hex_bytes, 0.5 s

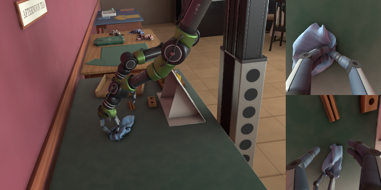R -143 651 1319, 14 99 -1, 99 -14 -7, 70, tips 0 -44 145, 12 43 147, -12 43 147. L -215 727 1135, 1 100 0, -99 1 -10, 0, tips 0 0 144, 12 -14 146, -12 -18 145. Base. Camera 743, -3 42 90, 100 7 0

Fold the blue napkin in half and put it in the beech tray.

8008008008008008007178008008008008008008008008008017E072C800800800FFF800800800800800800800800800800800800
